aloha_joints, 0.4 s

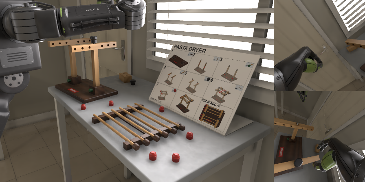R joints 95 38 -60 105 90 -86 21, 454 -77 359, -1 0 -100, 67 74 0, 48, tips 15 15 124, 24 78 125, 7 78 125, -10 40 64, -22 39 57. L joints 82 91 -61 117 -90 47 -170, 471 350 337, 40 -14 -91, -85 31 -42, 0, tips 14 -45 124, 17 -53 125, 6 -45 63, -10 -43 56, -22 -42 51. Torso joints 470. Base. Camera -297 -926 401, 72 61 -33, 65 -76 0
[1.435, 1.582, -1.070, 2.045, -1.570, 0.822, -2.962, 0.00, 0.014, -0.045, 0.124, 0.017, -0.053, 0.125, 0.006, -0.045, 0.063, -0.010, -0.043, 0.056, -0.022, -0.042, 0.051, 1.664, 0.656, -1.050, 1.835, 1.566, -1.507, 0.375, 0.50, 0.015, 0.015, 0.124, 0.024, 0.078, 0.125, 0.007, 0.078, 0.125, -0.010, 0.040, 0.064, -0.022, 0.039, 0.057, 0.470, 0.000, 0.000, 0.000]

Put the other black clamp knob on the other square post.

[1.435, 1.583, -1.070, 2.048, -1.570, 0.821, -2.960, 0.00, 0.017, -0.066, 0.114, 0.021, -0.031, 0.115, 0.006, -0.044, 0.063, -0.010, -0.043, 0.056, -0.021, -0.041, 0.051, 1.646, 0.552, -1.126, 1.556, 1.418, -1.438, 0.334, 0.51, 0.015, 0.016, 0.124, 0.024, 0.078, 0.125, 0.007, 0.078, 0.125, -0.010, 0.040, 0.065, -0.021, 0.039, 0.059, 0.470, 0.000, 0.000, 0.000]
